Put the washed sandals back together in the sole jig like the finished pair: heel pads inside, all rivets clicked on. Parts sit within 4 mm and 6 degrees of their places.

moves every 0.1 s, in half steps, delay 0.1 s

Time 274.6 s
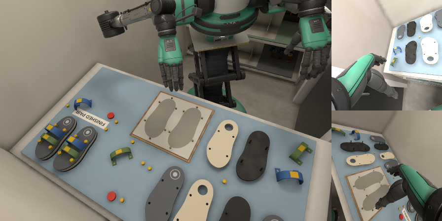C555 R495629377500600500511500401096t515488623i521606624m504606625r487607622l472604602e429617446 L589620370500600500489500599096t515512623i521394624m504394625r487393622l472396602e652621418

L500514498502498502500
L502524498503498504500e500522504
L502532498505498505500e498532504
L502540498507496505500e497538506
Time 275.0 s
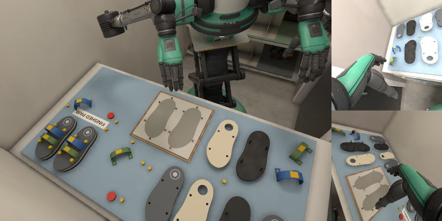C555 R495629377500600500511500401096t515488623i521606624m504606625r487607622l472604602e429617446 L589625370498600503488497599096t515512623i521394624m504394625r487393622l472396602e652626419

L504548498509496507500e499542510
L504556498509496507500e498548514
L506562501509494507500e498554518
L505570505511492507500e497558524
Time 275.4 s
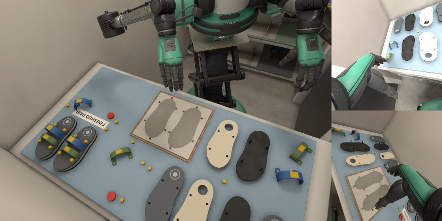C555 R495629377500600500511500401096t515488623i521606624m504606625r487607622l472604602e429617446 L590637370492599509485490598096t515512623i521394624m504394625r487393622l472396602e651636422

L507576509513492510500e498562530
L507584511513490510500e498566536
L510590515513488508500e497568542
L511594524515488508500e494568550
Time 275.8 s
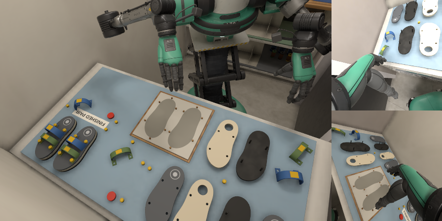C555 R495629377500600500511500401096t515488623i521606624m504606625r487607622l472604602e429617446 L591654373484597518479479595096t515512623i521394624m504394625r487393622l472396602e651650429

L513598530517486508500e495568558
L514600536517484508500e494566564
L515602544517484506500e493562572
L518604552520484504500e493556580
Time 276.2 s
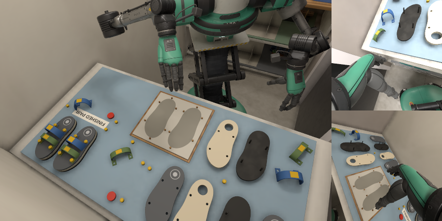C555 R495629377500600500511500401096t515488623i521606624m504606625r487607622l472604602e429617446 L594676381476593528471465589096t515512623i521394624m504394625r487393622l472396602e650664443

L521604559520482502500e492550586
L522604567520482500500e491546590
L523600575520482498500e491538594
L524596583520482498500e490528598
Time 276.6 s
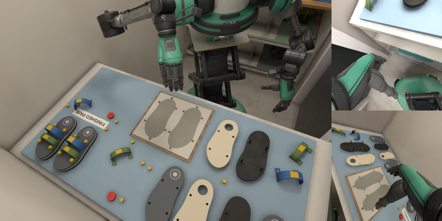C555 R495629377500600500511500401096t515488623i521606624m504606625r487607622l472604602e429617446 L598698395470588538460452578096t515512623i521394624m504394625r487393622l472396602e648674463

L526590590521482496500e490520600
L527584598521482494500e490512598
L528578602521482492500e490502598
L530570606523484491500e491492596
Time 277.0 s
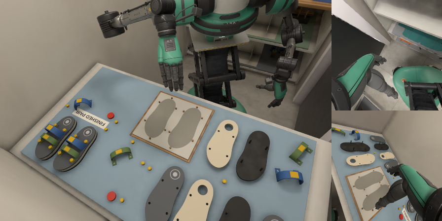C555 R495629377500600500511500401096t515488623i521606624m504606625r487607622l472604602e429617446 L604716416467582546448443564096t515512623i521394624m504394625r487393622l472396602e646676485

L529562608524486489500e491484592
L529554610522486488500e494480588
L529546612522488488500e494474582
L529538612522488486500e497468576
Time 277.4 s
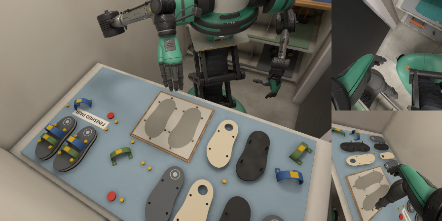C555 R495629377500600500511500401096t515488623i521606624m504606625r487607622l472604602e429617446 L610728440467576556438438548096t515512623i521394624m504394625r487393622l472396602e644672504

L527528610522488486500e498464568
L525522608522490486500e499462560
L524514602522492486500e500462554
L521508595520492486500
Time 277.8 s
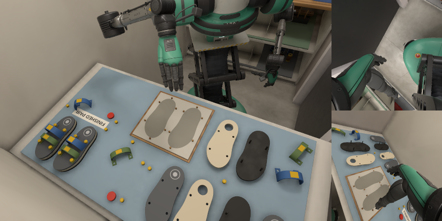C555 R495629377500600500511500401096t515488623i521606624m504606625r487607622l472604602e429617446 L616732464469570565429438533096t515512623i521394624m504394625r487393622l472396602e644663518

L520504585518492488500
L517500577517494490500
L514496566515496490500
L511496556511496491500
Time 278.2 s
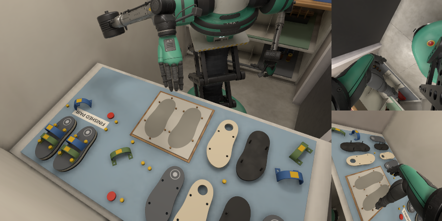C555 R495629377500600500511500401096t515488623i521606624m504606625r487607622l472604602e429617446 L620733481471564571422441522096t515512623i521394624m504394625r487393622l472396602e644656526

L509496543509496493500
L506496533507498495500
L503496523506500497500
L503498510
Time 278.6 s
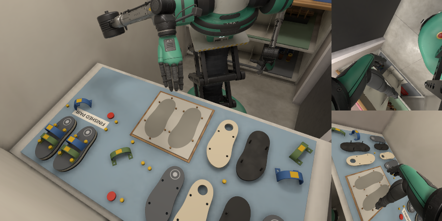C555 R495629377500600500511500401096t515488623i521606624m504606625r487607622l472604602e429617446 L621732488473562574420443517096t515512623i521394624m504394625r487393622l472396602e644652529

hold
hold
hold
B504504502
B511511505
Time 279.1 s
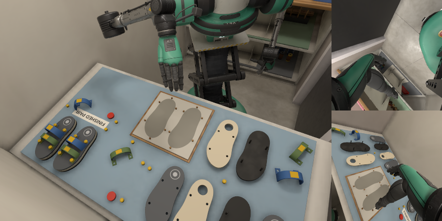C555 R495629377500600500511500401096t515488623i521606624m504606625r487607622l472604602e429617445 L622732489473561574419443517096t515512623i521394624m504394625r487393622l472396602e645652529

B520520509
B529529513
B536536516
B539540517
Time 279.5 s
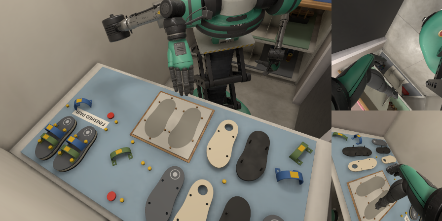C555 R508629366500600500514500401096t515488623i521606624m504606625r487607622l472604602e443617431 L632731482471561573419443515096t515512623i521394624m504394625r487393622l472396602e656652522

B541543518
B541543519
L500500502 B539540518
B534534515
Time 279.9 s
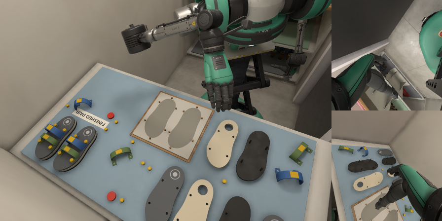C555 R536629349500600500519500402096t515488623i521606624m504606625r487607622l472604602e466617410 L652732471466561572418443510096t515512623i521394624m504394625r487393622l472396602e674652512

B528528512
B519519509
B510510505
hold
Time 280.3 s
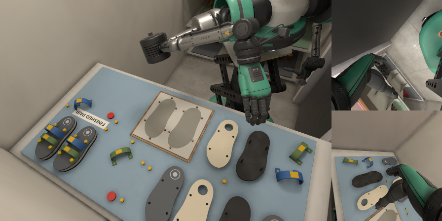C555 R552629339499600500523500403096t515488623i521606624m504606625r487607622l472604602e478617400 L664732465464561571418443507096t515512623i521394624m504394625r487393622l472396602e682652508

hold
hold
hold
hold
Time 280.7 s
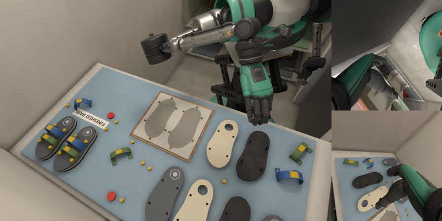C555 R551629339500600500523500403096t515488623i521606624m504606625r487607622l472604602e478617400 L664732465464561571418443507096t515512623i521394624m504394625r487393622l472396602e682652508

hold
hold
hold
R500508498e500506498 L500506500e487508505
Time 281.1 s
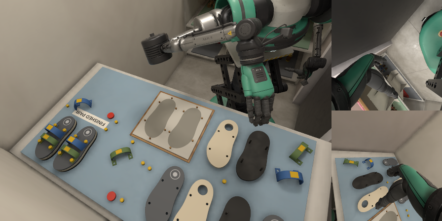C555 R552629339500600500523500403096t515488623i521606624m504606625r487607622l472604602e478617400 L664732465464561571418443507096t515512623i521394624m504394625r487393622l472396602e682652508

R502524498e498518498 L500520502e467522508
R500542498502500500500e496524503 L500538502502500500500e457538509
R498552498e498538502 L500548502e453544506
R500554498e504572486 L500552500e453544504
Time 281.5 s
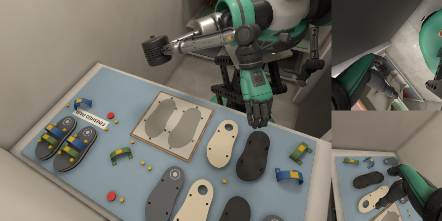C555 R552635339500600501523501403096t515488623i521606624m504606625r487607622l472604602e477622400 L664738466464560571418443507096t515512623i521394624m504394625r487393622l472396602e674659509

R500548500e509586475 L500546500e457540503
R500540502e509582475 L500542498e456538501
R500530504e507564479 L500534498e453534502
R498512504498500500500e504536486 L500520498498500500500e449522504
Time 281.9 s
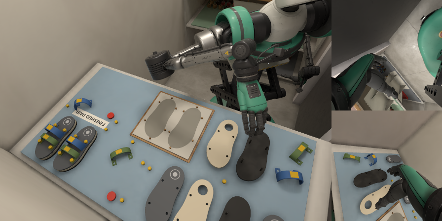C555 R552646339500600500523500403096t515488623i521606624m504606625r487607622l472604602e479640395 L664748466464560571418443507096t515512623i521394624m504394625r487393622l472396602e664667510

R498500504e501512494 Le461508503
R500496502e500498498 L500498500
hold
hold
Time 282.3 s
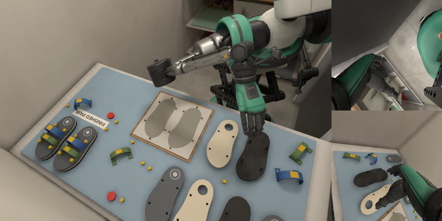C555 R552646339500600499523499403096t515488623i521606624m504606625r487607622l472604602e479641394 L664749465464561571418443507096t515512623i521394624m504394625r487393622l472396602e660668510

hold
hold
Ri501500500r500489501l500498501
Ri502500500m501500500r500458494l502476507
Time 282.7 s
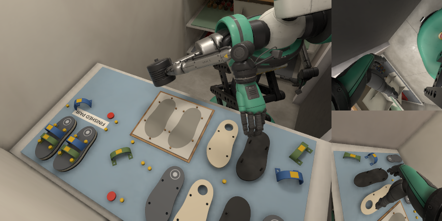C555 R552646339500600500523500403096t515488623i521606624m504606625r487606622l472604602e479641394 L664749465464561571418443507096t515512623i521394624m504394625r487393622l472396602e660668510

Ri502500500m502500500r502437467l506446496
Rr503450448l507439468
Rl505462455
Rl501489465
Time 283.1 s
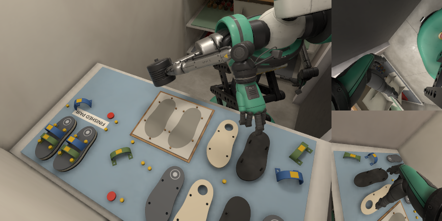C555 R552646339500600500523500403096t515488623i523606624m506606625r490540580l478541586e479641394 L664749465464561571418443507096t515512623i521394624m504394625r487393622l472396602e660668510

Rl500500486
Rr500501495l501500495
R502504496500496500500l501501497
R505508493500490500500t500501500m500499500l500501497
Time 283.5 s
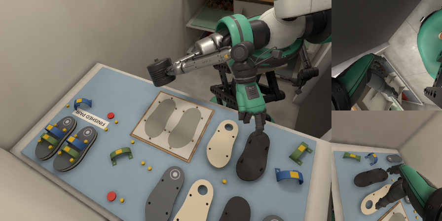C555 R552646339500600500523500403096t515488623i523606624m506606625r490540568l479538562e479641394 L664749465464561571418443507096t515512623i521394624m504394625r487393622l472396602e660668510

R508514485500482500500r500500499l500501499
R511520479500474500500i500499500
R513526477500470500500
R513528475500470500500t500502501i501498501m500498500
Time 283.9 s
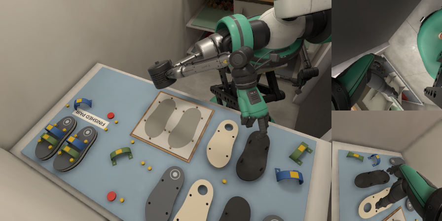C555 R554650335500600500537500407096t515489623i523605624m506605625r490540566l479539560e480646393 L664749465464561571418443507096t515512623i521394624m504394625r487393622l472396602e660668510

R513526475500470500500t500501500i501500500m500499500
R513522475500470500500t500502501i500498501m500498500
R513522475498470500500t500501500i500499500m500499500
R515522476498468500500i500501500
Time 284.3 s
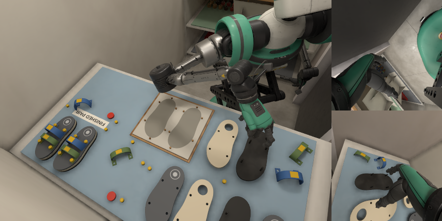C555 R556655330499600500557501418096t515490624i524602626m506604625r490540566l479539560e482648392 L664749465464561571418443507096t515512623i521394624m504394625r487393622l472396602e660668510

R515522478500468500500
R513522477500470500500
R513522477500470500500
R515522478500470498500i500499500m500499500
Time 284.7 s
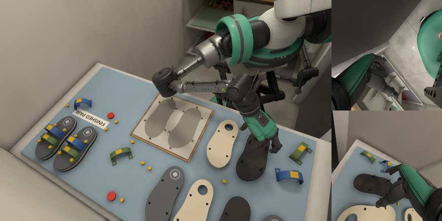C555 R559660325499600500575501434096t515491624i524603625m506603625r490540566l479539560e485653387 L664749465464561571418443507096t515512623i521394624m504394625r487393622l472396602e660668510

R514520482500474498500i500499500
R512516485500480500500
R507510491498488500500
hold
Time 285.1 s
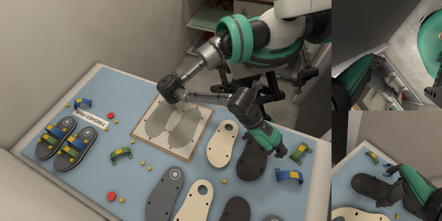C555 R562664321500600500585501448096t515491624i524602625m506603625r490540566l479539560e489656383 L664749465464561571418443507096t515512623i521394624m504394625r487393622l472396602e660668510

R500500500500500500500
hold
hold
Re491482505
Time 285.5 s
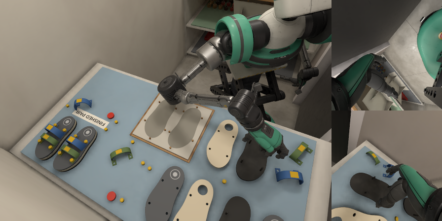C555 R562664321500600500586500449096t515491624i524602625m506603625r490540566l479539560e489656383 L664749465464561571418443507096t515512623i521394624m504394625r487393622l472396602e660669510

Re478456512
Re474442515
Re478446514
Re484452512
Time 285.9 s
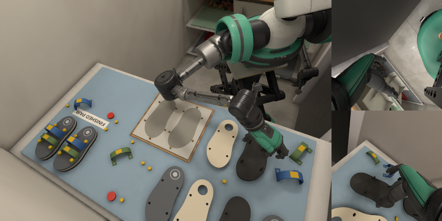C555 R562665321499600500586501448096t515491624i524602625m506603625r490540566l479539560e484646386 L664749465464561571418443507096t515512623i521394624m504394625r487393622l472396602e660668510

Re489460511 L500500500
Re491464509
Re493470507
Re493476505
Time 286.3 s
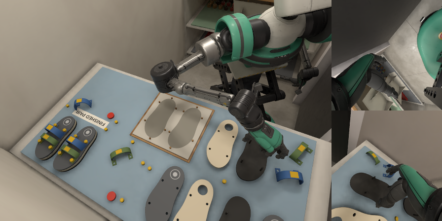C555 R562665321499600500586501448096t515491624i524602625m506603625r490540566l479539560e482639387 L664749465464561571418443507096t515512623i521394624m504394625r487393622l472396602e660668510

Re495478505
hold
Re498486504
hold
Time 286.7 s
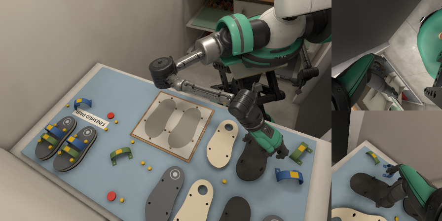C555 R562664321500600500586500448096t515491624i524602625m506603625r490540566l479539560e482635388 L664749465464561571418443507096t515512623i521394624m504394625r487393622l472396602e660668510

hold
hold
hold
R498516500500498500500
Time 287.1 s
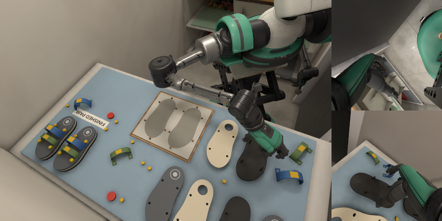C555 R562665321500600500586500448096t515491624i524602625m506603625r490540566l479539560e482635388 L664749465464561571418443507096t515512623i521394624m504394625r487393622l472396602e660668510

R496534498498496498500
R494550497498494498500
R494558497498494498500
R496554500
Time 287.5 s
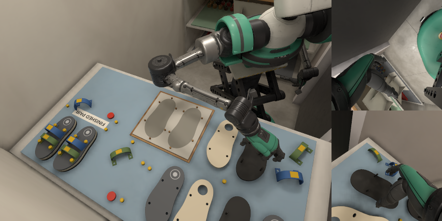C555 R561674320501600499588499452096t515491624i524602625m506603625r490540566l479539560e481636390 L664749465464561571418443507096t515512623i521394624m504394625r487393622l472396602e660668510

R498546502
R500532502
R502522502
R502512500
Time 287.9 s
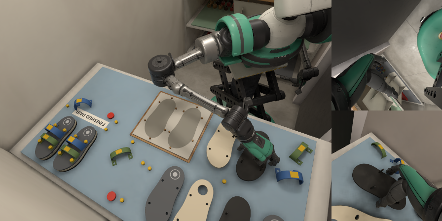C555 R561682321501600499588498452096t515491624i524602625m506603625r490540566l479539560e480637391 L664749465464561571418443507096t515512623i521394624m504394625r487393622l472396602e660668510

hold
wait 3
Rt500506501i500497500m500497500
Rt500508501i500495500m500495500
Ri500495500m500495500
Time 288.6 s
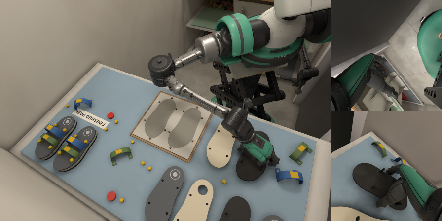C555 R561683321501600499588498452091t515494624i524600625m506601625r490540566l479539560e480637391 L664749465464561571418443507096t515512623i521394624m504394625r487393622l472396602e660668510

Rt500505500i500495500m500495500
Rt500498500i500495500m501495500
Ri500495500m501500500
Rt500506500i500499500m500499500l500500499
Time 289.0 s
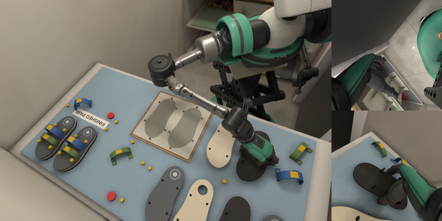C555 R561683321501600499588498452083t515497624i524593625m506595625r490540566l479539560e480637391 L664749465464561571418443507096t515512623i521394624m504394625r487393622l472396602e660668510

Rt500516501i500496501m500495500r500500497l500500498
Rt500524500i499491501m500490500l500500497
Rt500522500i499487501m500488500r500500497l501500497
Rt501522500i499487501m500487500r500500497
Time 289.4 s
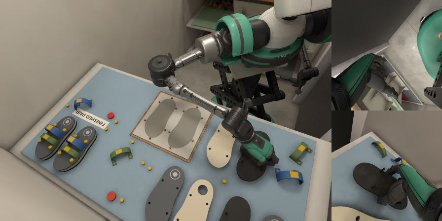C555 R561683321501600499588498452079t515501625i524593626m507596625r490540564l479539557e480637391 L664749465464561571418443507096t515512623i521394624m504394625r487393622l472396602e660668510

Rr500500497l501501498
Rr500500497l500500498
Rr500500497l500500498
Rl500500498
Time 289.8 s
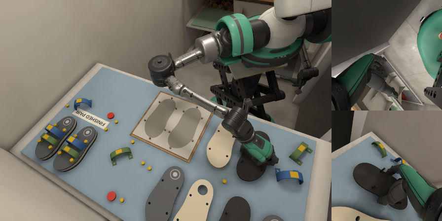C555 R561683321501600499588498452078t515501625i524593626m507595626r490540560l479539555e480637391 L664749465464561571418443507096t515512623i521394624m504394625r487393622l472396602e660668510

R500496500r500501497l500501498
R500488500
R500476498
R498464502r499501499l500501499
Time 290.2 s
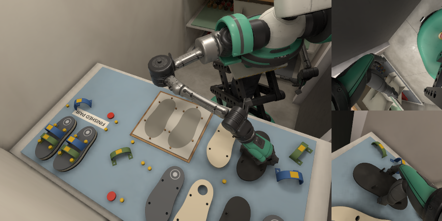C555 R561681321501600499588498452078t515500625i524593626m507595626r491541557l479540552e480636391 L664749465464561571418443507096t515512623i521394624m504394625r487393622l472396602e660668510

R491456505
R476462515
R459476525r500501499l500501499
R442488531
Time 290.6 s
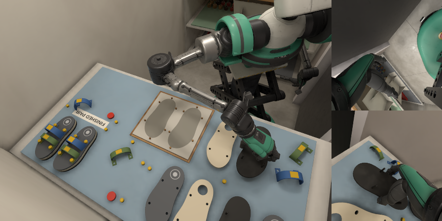C555 R558673323501600499588498452078t515500625i524593626m507595626r490542557l478541552e478633396 L664749465464561571418443507096t515512623i521394624m504394625r487393622l472396602e660668510

R433494536
R427498540e485468579
R427498540
R427500542
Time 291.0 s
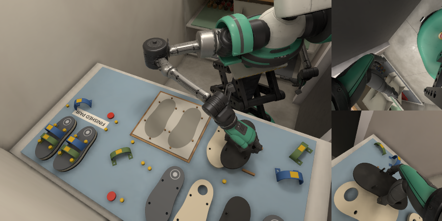C555 R543672331501600498588498452078t515500625i524593626m507595626r490542556l478542551e475626413 L664749465464561571418443507096t515512623i521394624m504394625r487393622l472396602e660669510

R424500543
R425500541
R425500539
R425502541
